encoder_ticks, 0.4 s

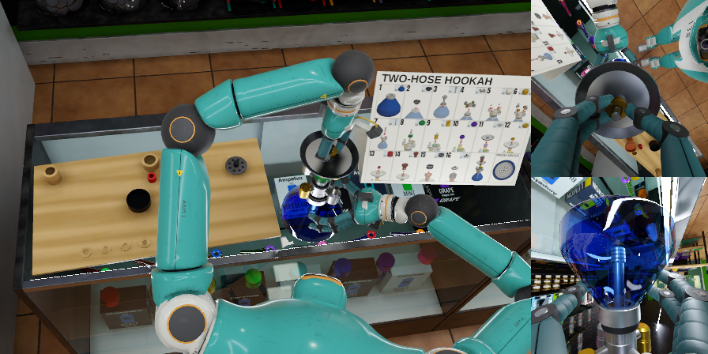R joints 62 56 -52 117 102 -36 -119, 408 31 88, 9 91 -41, -100 8 -2, 86, tips 0 -52 146, 12 58 147, -12 45 147. L joints 126 45 -74 81 -58 105 -131, 407 47 297, 1 0 -100, -94 33 -1, 13, tips 0 15 143, 12 -15 146, -12 -15 146. Torso joints 487. Base. Camera -257 95 1190, 54 6 -84, 22 -97 7
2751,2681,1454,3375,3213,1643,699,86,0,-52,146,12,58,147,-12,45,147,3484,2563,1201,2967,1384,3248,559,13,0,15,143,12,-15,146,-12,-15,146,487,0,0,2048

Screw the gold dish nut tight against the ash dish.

2752,2677,1446,3372,3207,1639,700,71,0,-29,145,12,42,149,-12,28,145,3448,2550,1263,2966,1347,3282,259,0,0,9,142,12,-10,145,-12,-7,144,486,0,0,2048
